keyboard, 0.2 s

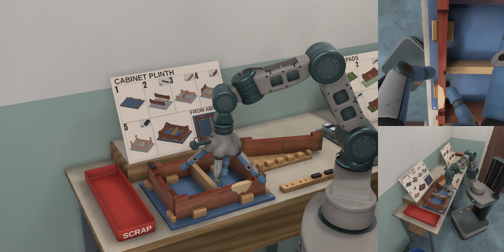R 96 779 1240, 0 100 0, 32 0 95, 33, tips 0 -26 157, 124 0 138, 0 26 157, -124 0 138. Base. Camera 885, 0 44 90, 100 1 0

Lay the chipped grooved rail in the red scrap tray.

> f2
